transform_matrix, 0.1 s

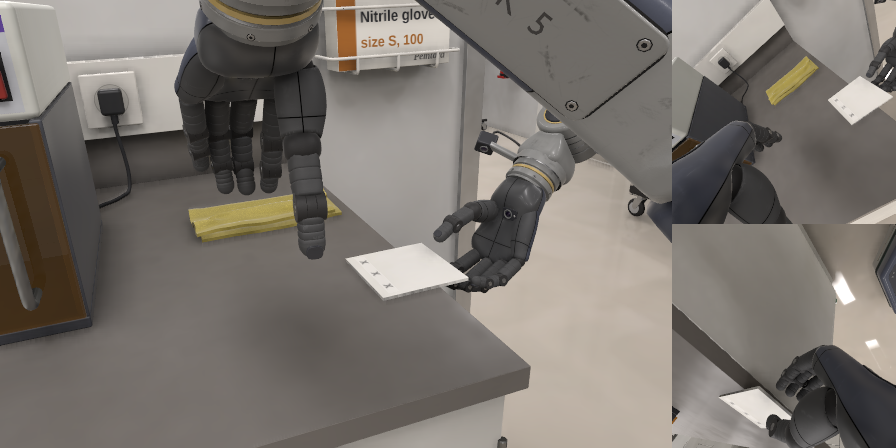R 473 103 3, 49 87 -1, 0 0 -100, 30, tips 15 25 124, 21 69 125, 4 70 125, -12 70 121, -28 72 109. L 516 378 152, 0 0 -100, -71 70 0, 96, tips 15 18 120, 21 -110 122, 4 -113 122, -12 -112 118, -28 -110 98. Camera 333 671 277, 41 -83 -38, -91 -42 -4
right matrix: 0.869 -0.002 0.494 0.473 -0.494 -0.005 0.869 0.103 0.001 -1.000 -0.005 0.003; gripper: 0.030; thumb: 0.015 0.025 0.124; index: 0.021 0.069 0.125; middle: 0.004 0.070 0.125; ring: -0.012 0.070 0.121; little: -0.028 0.072 0.109
left matrix: -0.700 -0.715 -0.001 0.516 -0.715 0.700 -0.002 0.378 0.002 -0.001 -1.000 0.152; gripper: 0.096; thumb: 0.015 0.018 0.120; index: 0.021 -0.110 0.122; middle: 0.004 -0.113 0.122; ring: -0.012 -0.112 0.118; little: -0.028 -0.110 0.098

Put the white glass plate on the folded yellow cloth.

right matrix: 0.869 -0.002 0.495 0.480 -0.495 -0.006 0.869 0.115 0.001 -1.000 -0.007 0.002; index: 0.022 0.070 0.125
left matrix: -0.700 -0.715 -0.001 0.516 -0.715 0.700 -0.003 0.378 0.002 -0.002 -1.000 0.152; index: 0.021 -0.114 0.120; ring: -0.012 -0.113 0.118; little: -0.028 -0.109 0.098
